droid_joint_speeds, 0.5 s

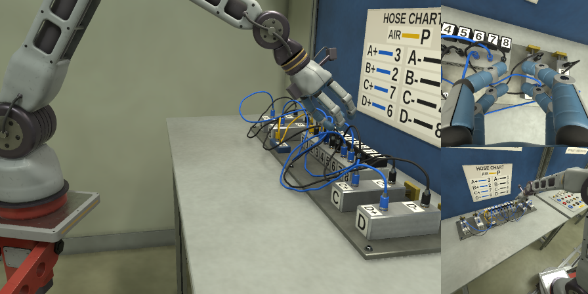R joints 81 25 94 3 21 63, 422 -717 182, 11 -63 -77, -85 -46 25, 20, tips 18 -18 146, 18 18 147, -18 18 147, -18 -18 147. Torso joints 330. Base. Camera -469 -620 402, 93 18 -32, 19 -98 0

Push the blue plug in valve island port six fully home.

[-0.05, -0.07, 0.35, -0.12, -0.70, 0.28, 0.84, 0.000, 0.000, 0.000, 0.000, 0.000, 0.000, 0.000, 0.000, 0.000, 0.000, 0.000, 0.000, 0.000, 0.000, 0.000, 0.000]
